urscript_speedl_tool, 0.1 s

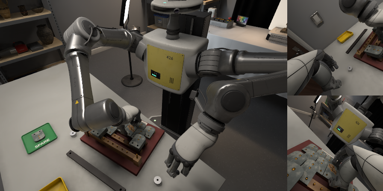R -78 530 436, 2 100 6, 52 -6 85, 48, tips 13 19 134, 26 83 136, 6 83 136, -10 43 72. L 92 462 240, 0 100 0, 79 0 61, 35, tips 14 -25 134, 25 -76 135, 7 -77 135, -11 -43 71. Base. Camera 589, -2 64 77, 100 4 0

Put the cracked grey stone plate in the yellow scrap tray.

speedl(in_tool([0.003, -0.004, 0.001, 0.00, 0.00, 0.00]), a=5) # right
rq_move(127) # right
set_thumb([-0.002, -0.011, 0.000]) # right
set_index([0.000, 0.000, 0.000]) # right
set_middle([0.000, 0.014, 0.000]) # right
set_ring([0.000, 0.000, 0.000]) # right
speedl(in_tool([0.000, 0.000, 0.000, 0.00, 0.00, 0.00]), a=5) # left
rq_move(167) # left
set_thumb([0.000, 0.000, 0.000]) # left
set_index([0.000, 0.000, 0.000]) # left
set_middle([0.000, 0.000, 0.000]) # left
set_ring([0.000, 0.000, 0.000]) # left
set_base([0.000, 0.000, 0.00])
